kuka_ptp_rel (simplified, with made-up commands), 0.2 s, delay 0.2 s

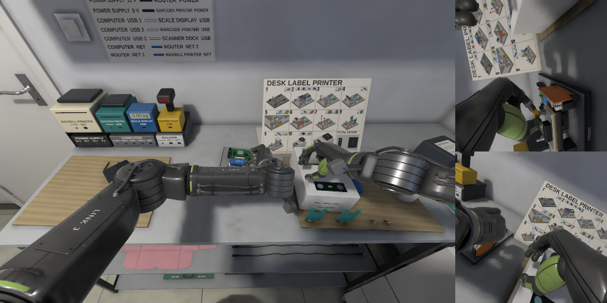R joints 95 77 -104 131 42 -43 74, 462 -231 971, 23 26 -94, 96 8 26, 29, tips 15 25 125, 23 69 125, 6 69 125, -10 40 66, -22 39 59. L joints 71 -4 -91 84 11 -94 30, 537 -72 910, 50 61 -62, -77 63 1, 5, tips 17 -32 124, 16 -60 125, 7 -45 63, -10 -43 56, -22 -42 51. Torso joints 406. Base. Head 0 43. Camera 105 -3 1380, 73 0 -69, 0 -100 0

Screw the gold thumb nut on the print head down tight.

L: GRIP(10.3)
L: SET_thumb({thumb_x 0.0, thumb_y 7.6, thumb_z 1.1})
L: SET_index({index_x -1.3, index_y -7.8, index_z 1.3})
